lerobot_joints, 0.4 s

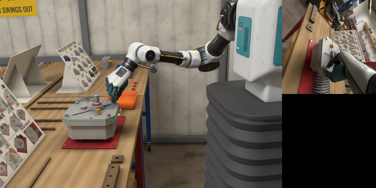R joints -3 52 119 53 -62 -34, 450 -371 1020, 29 -26 -92, 65 76 -1, 0, tips 15 36 124, 16 59 126, 7 45 65, -10 41 57, -21 40 52. Torso joints 462. Base. Camera 446 815 1442, -9 -94 -32, -99 11 -4
{"j1.pos": -3.2, "j2.pos": 52.2, "j3.pos": 118.9, "j4.pos": 53.4, "j5.pos": -62.3, "j6.pos": -33.8, "grip.pos": 0, "thumb_x.pos": 15.3, "thumb_y.pos": 36.3, "thumb_z.pos": 124.1, "index_x.pos": 15.7, "index_y.pos": 58.6, "index_z.pos": 125.5, "middle_x.pos": 6.6, "middle_y.pos": 44.6, "middle_z.pos": 64.5, "ring_x.pos": -9.7, "ring_y.pos": 41.0, "ring_z.pos": 57.0, "little_x.pos": -21.5, "little_y.pos": 40.3, "little_z.pos": 52.1, "t1.pos": 461.9, "forward.pos": 0.0, "left.pos": 0.0, "turn_left.pos": 0.0}

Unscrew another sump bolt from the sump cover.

{"j1.pos": 7.0, "j2.pos": 55.7, "j3.pos": 105.0, "j4.pos": 86.9, "j5.pos": -73.9, "j6.pos": -78.7, "grip.pos": 0, "thumb_x.pos": 17.1, "thumb_y.pos": 52.6, "thumb_z.pos": 118.0, "index_x.pos": 18.6, "index_y.pos": 40.2, "index_z.pos": 118.5, "middle_x.pos": 6.6, "middle_y.pos": 44.5, "middle_z.pos": 63.5, "ring_x.pos": -9.8, "ring_y.pos": 41.6, "ring_z.pos": 56.2, "little_x.pos": -21.2, "little_y.pos": 40.6, "little_z.pos": 51.5, "t1.pos": 461.8, "forward.pos": -0.1, "left.pos": 0.0, "turn_left.pos": 0.0}
